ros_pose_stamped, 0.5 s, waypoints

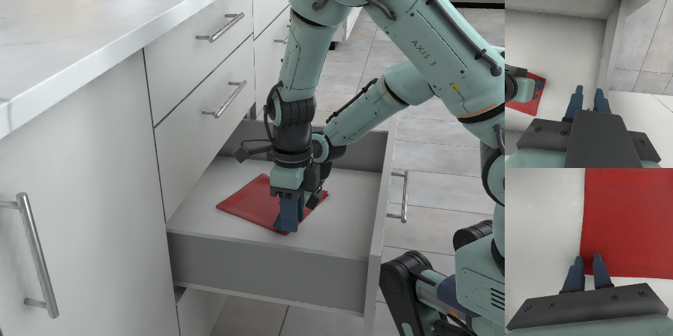R 430 228 382, 32 25 -91, 62 -78 0, 20. L 261 312 515, 0 -2 -100, -64 77 -2, 24. Camera -431 761 1075, 77 -41 -48, -49 -87 -3
right_pose: {position: {x: 0.4301, y: 0.2275, z: 0.3823}, orientation: {x: -0.924, y: -0.321, z: -0.198, w: 0.067}}
right_gripper: {position: 0.0200}
left_pose: {position: {x: 0.2608, y: 0.3115, z: 0.5151}, orientation: {x: 0.338, y: -0.941, z: 0.009, w: 0.001}}
left_gripper: {position: 0.0237}

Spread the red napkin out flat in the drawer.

right_pose: {position: {x: 0.4311, y: 0.2286, z: 0.3806}, orientation: {x: -0.924, y: -0.321, z: -0.198, w: 0.067}}
left_pose: {position: {x: 0.2608, y: 0.3112, z: 0.5151}, orientation: {x: 0.338, y: -0.941, z: 0.009, w: 0.001}}
